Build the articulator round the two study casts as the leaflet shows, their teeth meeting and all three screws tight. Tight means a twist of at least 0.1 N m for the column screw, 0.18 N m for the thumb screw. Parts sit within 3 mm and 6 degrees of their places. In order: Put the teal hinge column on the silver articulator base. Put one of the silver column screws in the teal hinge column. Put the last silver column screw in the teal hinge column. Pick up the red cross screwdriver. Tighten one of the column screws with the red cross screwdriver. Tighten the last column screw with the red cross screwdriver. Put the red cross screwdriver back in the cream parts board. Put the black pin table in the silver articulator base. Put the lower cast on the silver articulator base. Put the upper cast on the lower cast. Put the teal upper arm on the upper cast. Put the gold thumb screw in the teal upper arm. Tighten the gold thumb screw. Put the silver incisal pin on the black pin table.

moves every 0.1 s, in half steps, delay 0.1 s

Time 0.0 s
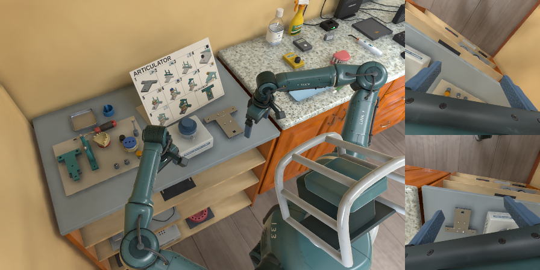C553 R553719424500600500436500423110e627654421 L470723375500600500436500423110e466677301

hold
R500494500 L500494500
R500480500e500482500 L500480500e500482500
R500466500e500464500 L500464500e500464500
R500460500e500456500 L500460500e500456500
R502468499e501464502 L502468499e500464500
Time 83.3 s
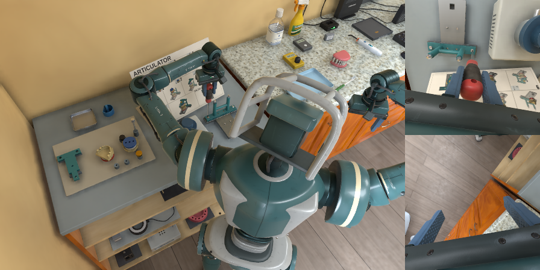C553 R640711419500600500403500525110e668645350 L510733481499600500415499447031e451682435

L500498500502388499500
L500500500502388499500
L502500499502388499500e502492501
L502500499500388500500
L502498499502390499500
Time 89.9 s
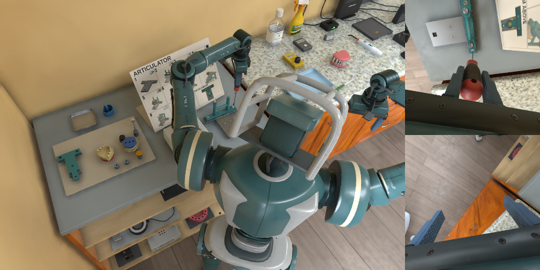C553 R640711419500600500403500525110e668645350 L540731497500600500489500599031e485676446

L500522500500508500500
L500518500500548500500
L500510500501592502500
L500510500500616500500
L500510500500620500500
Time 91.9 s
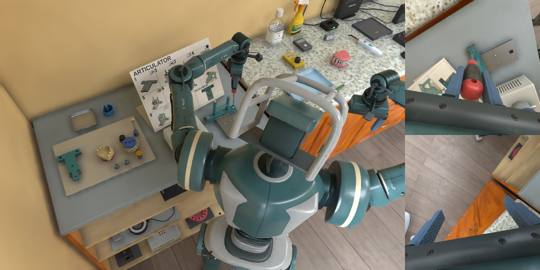C553 R640711419500600500403500525110e668645350 L540733497502600501459501409032e483681447

L499510502501620502500
L499510502501622502500
L499510502501622502500
L499510502501622502500
L499510502501612502500
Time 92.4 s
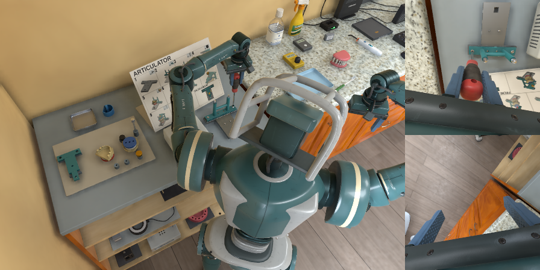C553 R640711419500600500403500525110e668645350 L540733497501600500400501493031e484683447

L499510502501572502500
L499510502501530502500
hold
hold
L498502501
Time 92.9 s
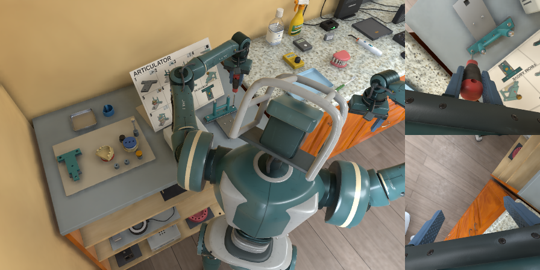C553 R640711419500600500403500525110e668645350 L540733497501600499407501536031e484683447

L498494501501492502500
L498492501501452502500e499486498
L498494501501406502500
L499498498500384500500
L501500498499380498500
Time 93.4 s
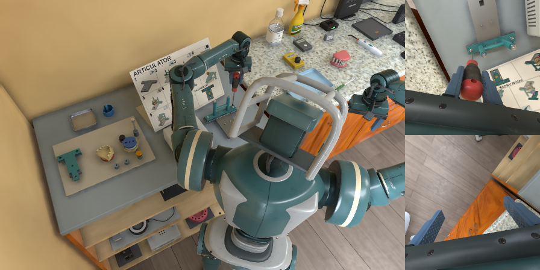C553 R639711419500600500403500525110e668645350 L539732497500600500402500482031e484681447

L500500500499378498500
L502500499500378500500
L500500500500378500500
L502500499500380500500
L500500500500378500500
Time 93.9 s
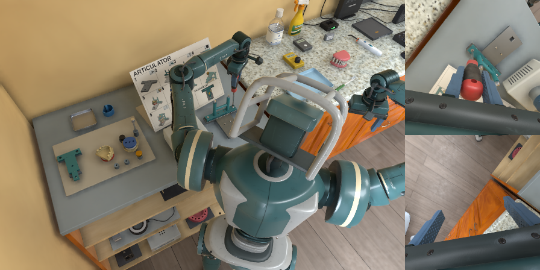C553 R640711419500600500403500525110e668645350 L540733498501600500471500404031e484681447

L500500500500378500500
L500500500500378500500e499490498
L500500500500378500500
L500498500500378500500
L502500499500378500500
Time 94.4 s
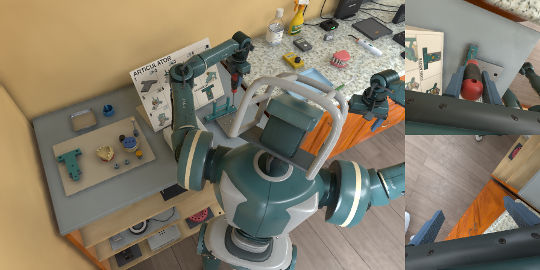C553 R639711419500600500403500525110e668645350 L540733498501600501572500431031e484679447

L502500499500378500500
L500500500500378500500
L500498500500378500500
L500500500500378500500
L501500502500380500500
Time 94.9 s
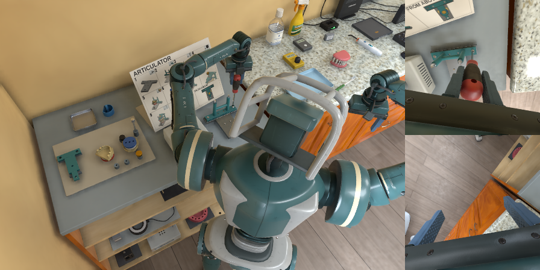C553 R639711419500600500403500525110e668645350 L539732498500600501594500533031e484678447

L501500502500378500500e501488496
L500498500499378498500
L499498498500386500500
L500500500500426500500
L500500500500472500500
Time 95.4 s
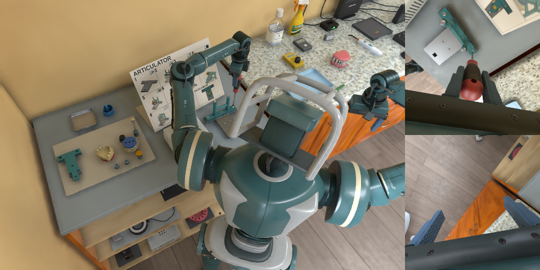C553 R639711419500600500403500525110e668645350 L539732498499600501527500596031e485676446

hold
hold
L502508499500500500500
L502516499500508500500
L502514499500548500500
L500514500500594500500
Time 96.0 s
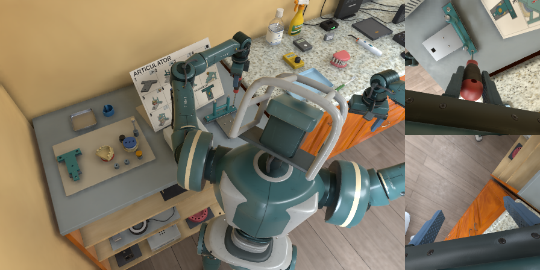C553 R639711419500600500403500525110e668645350 L540733497499600501530499595032e485677447

L498512501500618500500
L498512501500622500500
L498512501500622500500
L500512500501624502500
L500512500501624502500
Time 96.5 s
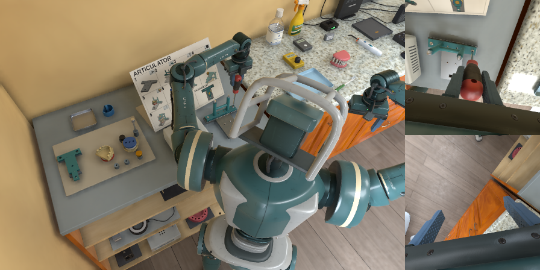C553 R639711419500600500403500525110e668645350 L540733498500600501597499523032e484679447

L500512500500624500500
L498512501500624500500
L498512501500624500500
L498512501500622500500
L498512501501622502500
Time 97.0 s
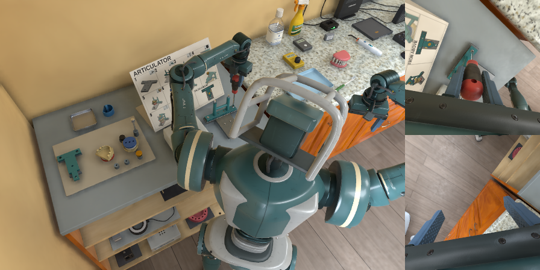C553 R639711419500600500403500525110e668645350 L540733498501600501564500423031e484681447

L498512501501624502500e501504502
L498512501501624502500e501504502
L498510501499622502500e500506500
L499510502499624502500e499506498
L499510502499624502500e502504499
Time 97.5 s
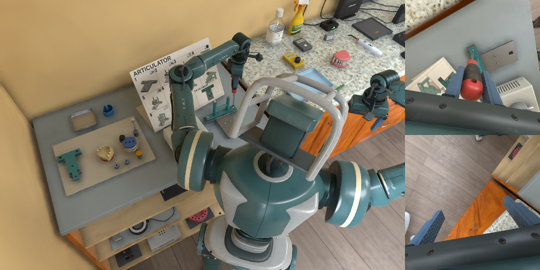C553 R640711419500600500403500525110e668645350 L540733497501600501472501404031e483681447

L498510501501624502500
L498510501501622502500
L499510502501622502500
L499510502501624502500
L499508502501616502500
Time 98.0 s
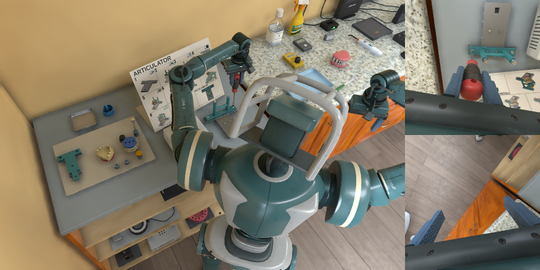C553 R639711419500600500403500525110e668645350 L540733497501600500400501492031e484682447

L498500501501576502500
L498494501501522502500
L498492501500458500500
L498494501500408500500
L501498498500384500500
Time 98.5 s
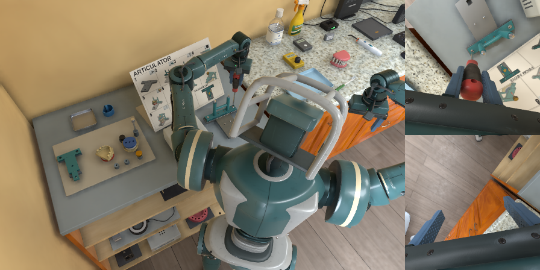C553 R639711419500600500403500525110e668645350 L540733497500600500401500514031e483682447

L501500498500378500500
L502500499500378500500e501488498
L500498500499378498500
L500498500499380498500
L500500500499380498500
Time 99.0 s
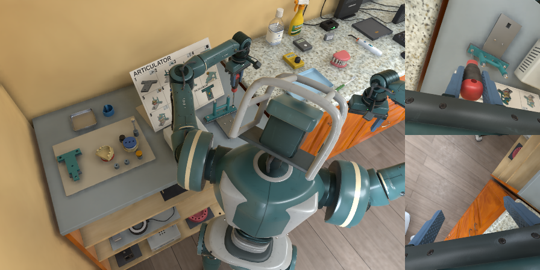C553 R640711419500600500403500525110e668645350 L540732497501600500434501425031e484680447

L500500500500378500500
L502500499500378500500
L502500499500378500500
L502500499500378500500
L500498500500378500500
